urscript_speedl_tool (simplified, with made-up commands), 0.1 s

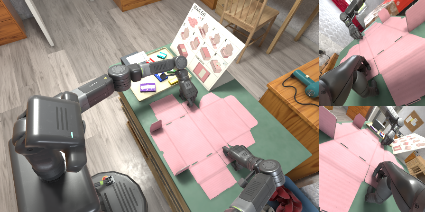R 316 877 283, -6 99 11, -48 -12 87, 20, tips 17 22 106, 17 71 108, 6 43 74, -9 40 66, -21 39 60. L 143 877 596, 5 99 -11, -48 12 87, 20, tips 17 -22 107, 17 -71 107, 6 -44 74, -10 -40 66, -21 -39 60. Base. Camera 876, 0 84 55, 100 0 0

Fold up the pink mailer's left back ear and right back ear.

right: speedl(in_tool([0.005, 0.040, -0.002, 0.00, 0.00, 0.00]), a=5)
right: rq_move(201)
right: set_thumb([0.000, 0.000, 0.000])
right: set_index([0.000, 0.000, 0.000])
right: set_middle([0.000, 0.000, 0.000])
right: set_ring([0.000, 0.000, 0.000])
right: set_little([0.000, 0.000, 0.000])
left: speedl(in_tool([0.006, -0.047, 0.004, 0.00, 0.00, 0.00]), a=5)
left: rq_move(201)
left: set_thumb([0.000, 0.000, 0.000])
left: set_index([0.000, 0.000, 0.000])
left: set_middle([0.000, 0.000, 0.000])
left: set_ring([0.000, 0.000, 0.000])
left: set_little([0.000, 0.000, 0.000])
set_base([0.000, 0.000, 0.00])
